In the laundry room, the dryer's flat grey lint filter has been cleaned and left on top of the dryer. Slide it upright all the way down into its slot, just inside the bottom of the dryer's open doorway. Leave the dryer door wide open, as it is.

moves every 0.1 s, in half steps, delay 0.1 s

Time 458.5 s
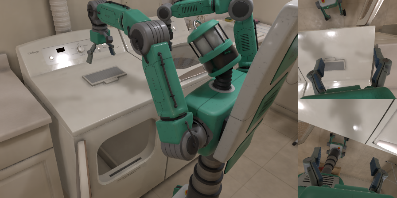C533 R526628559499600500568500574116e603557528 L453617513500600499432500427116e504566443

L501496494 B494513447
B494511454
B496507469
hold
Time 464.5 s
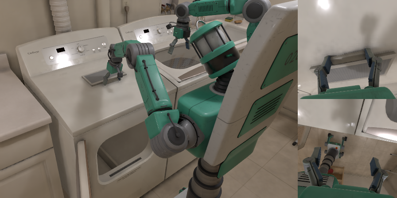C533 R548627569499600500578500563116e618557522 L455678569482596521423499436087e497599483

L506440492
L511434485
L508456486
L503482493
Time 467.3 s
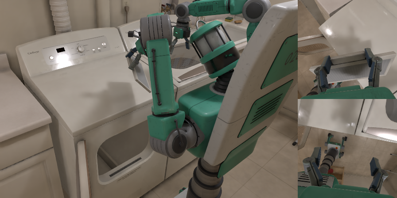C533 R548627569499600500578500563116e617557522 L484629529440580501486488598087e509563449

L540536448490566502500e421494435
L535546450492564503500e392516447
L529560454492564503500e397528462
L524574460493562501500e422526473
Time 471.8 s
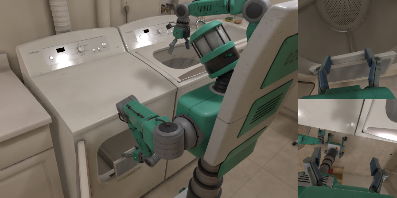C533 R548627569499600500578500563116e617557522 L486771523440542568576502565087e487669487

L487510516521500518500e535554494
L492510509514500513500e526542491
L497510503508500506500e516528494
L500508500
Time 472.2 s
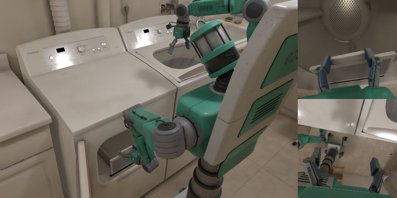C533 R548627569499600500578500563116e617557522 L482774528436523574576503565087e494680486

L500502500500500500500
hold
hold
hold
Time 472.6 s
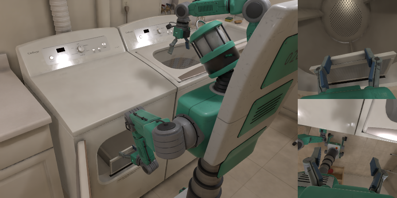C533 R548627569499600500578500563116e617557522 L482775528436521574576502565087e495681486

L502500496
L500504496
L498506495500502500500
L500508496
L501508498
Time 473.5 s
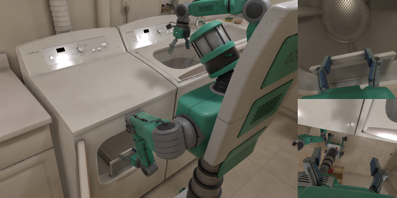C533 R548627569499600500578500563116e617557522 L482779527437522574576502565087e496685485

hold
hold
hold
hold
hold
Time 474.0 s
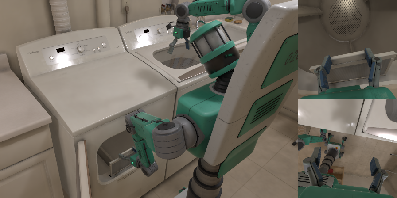C533 R548627569499600500578500563116e617557522 L482779527437522574576502564087e496685485

hold
L500498500
L499496502499498502500
L499500502
L500504500
L501508498
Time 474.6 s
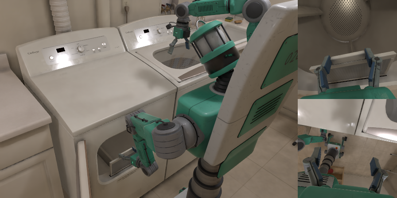C533 R548627569499600500578500563116e617557522 L482779528436521574576503565087e496685485

L500508500
L500504500
L501500498
hold
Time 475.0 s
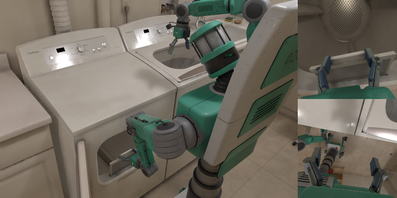C533 R548627569499600500578500563116e617557522 L482781528436521574576503565087e497687484

hold
L501498498
R501504498e496510505 L501504498e500508500
R501518498e496524505 L501518498e500520500
R502534496e496538505 L501532498e500536500
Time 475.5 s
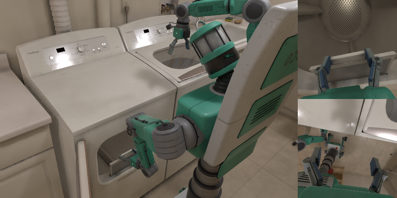C533 R548628569499600500578500563116e617558522 L482782528436521574576503565087e497688484

R500544496e494544504 L500544500e501546498
R499548497e493546506 L500550500e502552494
R501546498e493544506 L501546498e502548496
R501540498e496544505 L499538497e500540500
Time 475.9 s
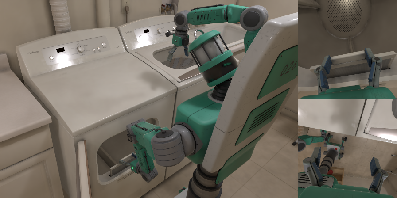C533 R548637569499600500578500563116e617566522 L482792528436521574576503565087e498698483

R502536496e496544505 L501536498e499538502
R502538496e496544505 L501538498e500542500
R501536498e496544505 L501538498e498540499
R499534497e496544505 L500534500e497538501
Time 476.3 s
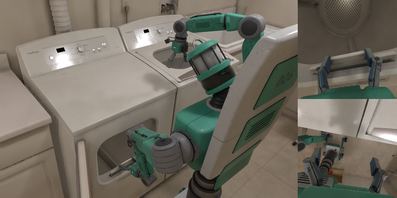C533 R548648569499600500578500563116e617575522 L482802528436521574576503565087e498707483

R499526497e497542503 L500524500e495528507
R502512496e497526503 L501510498e496514505
hold
L498496499500500500500
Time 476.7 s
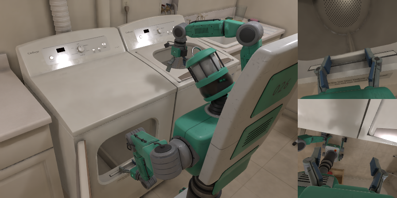C533 R548653569500600500578500563116e617583522 L482807528436522574576503565087e497713484

hold
L501500498
hold
L501502498
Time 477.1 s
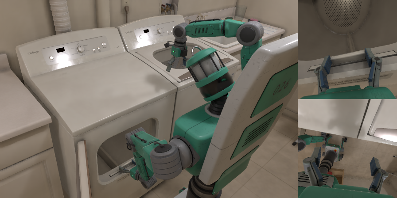C533 R548653569499600500578500563116e617583522 L482807528436522574576503565087e497713484

L500506500
L501508498
L501496498
hold
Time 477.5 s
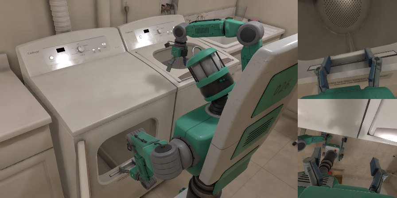C533 R548653569499600500578500563116e617583522 L482807528436521574576502565087e498714483

hold
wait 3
L501498498500500500529
hold
hold
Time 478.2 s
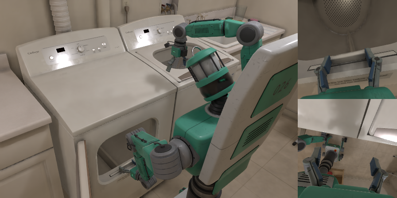C533 R548653569499600500578500563116e617583522 L482807528436522574576502565087e498713484

hold
hold
hold
hold
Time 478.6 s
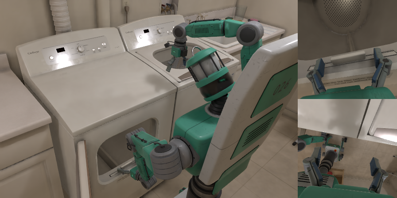C533 R548653569499600500578500563116e617583522 L482807528436522574576503565116e498713484

hold
L504496495
L514490482
L528484466498500499500
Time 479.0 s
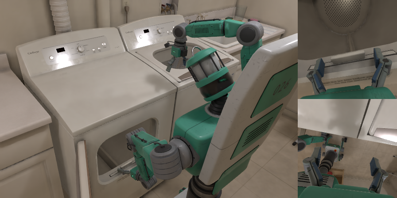C533 R548653569499600500578500563116e617583522 L482807528436522574576503565116e498713484

L540476452493500495500
L545470446489500491500e493464517
L544464445488500488500e487458516
L538464453489500491500e490462513
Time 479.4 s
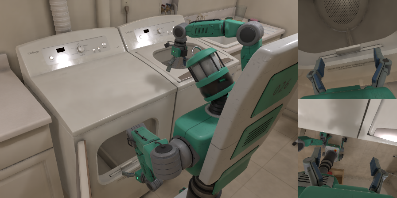C533 R548653569499600500578500563116e617583522 L491802517438530572576503565116e498708487

L524472469492500494500
L513484484495500496500
L506492492
hold
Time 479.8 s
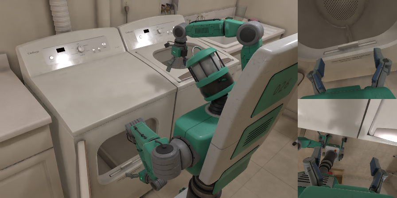C533 R548653569499600500578500563116e617583522 L496797511440537571577503564116e496701489

hold
L500498500
hold
hold
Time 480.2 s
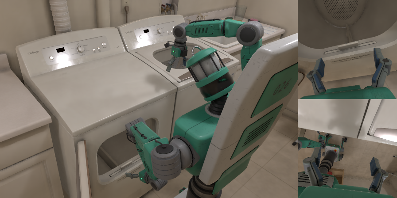C533 R548653569499600500578500563116e617583522 L496797511439537571577503564116e496701489

hold
hold
hold
hold
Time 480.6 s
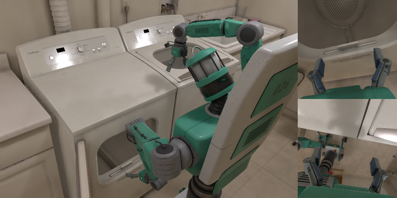C533 R548653569499600500578500563116e617583522 L496797511439537571577503564116e496701489

done
